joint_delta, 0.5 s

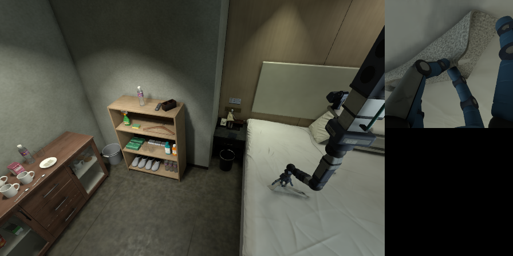R joints -19 -9 85 -1 -76 14, 216 75 66, 0 0 -100, 99 10 0, 0, tips 0 -9 147, 90 0 145, 0 7 147, -96 0 143. Torso joints 488. Base. Camera -953 763 1529, 79 14 -60, 17 -99 0

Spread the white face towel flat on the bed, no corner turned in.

R523504556495441514499t500529479m500460466r496500497
